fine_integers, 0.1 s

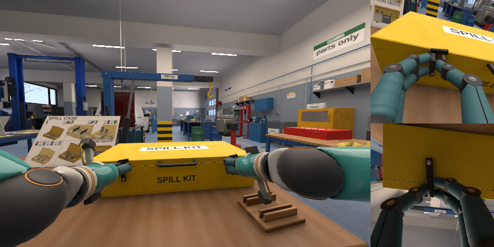R 578 -231 957, 95 -5 -30, 0 99 -16, 5, tips 0 -13 145, 12 9 146, -12 9 146. L 580 137 957, 97 -4 -24, 0 -99 17, 5, tips 0 12 145, 12 -10 147, -12 -11 146. Base. Head -8 3. Camera 199 -12 1110, 99 -14 -5, -14 -99 0
57772,-23118,95676,-1096,18796,-1522,510,0,-1305,14505,1152,928,14608,-1152,903,14649,58028,13658,95730,23679,1540,18522,499,0,1174,14542,1151,-999,14663,-1151,-1071,14569,0,0,0,-1404,531

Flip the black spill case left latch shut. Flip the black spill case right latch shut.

57574,-23771,95669,-290,18870,-581,0,0,-112,13955,1151,79,14254,-1151,-110,14333,58042,13068,95624,24356,466,18986,0,0,-61,13975,1151,1,14340,-1151,-311,14282,-17,-11,-1,-1406,533
